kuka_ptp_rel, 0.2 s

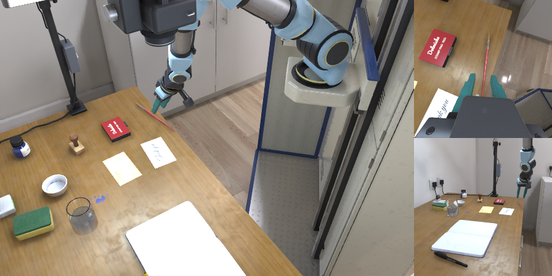R joints 56 50 -29 127 -2 -14 51, 156 -628 74, -25 -42 -87, -86 52 0, 31. Torso joints 701. Camera 1125 -247 896, -71 -15 -69, -21 98 -1

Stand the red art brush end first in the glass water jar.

PTP_REL {A1 1.58, A2 2.60, A3 0.96, A4 -1.68, A5 0.62, A6 -1.07, A7 0.64}
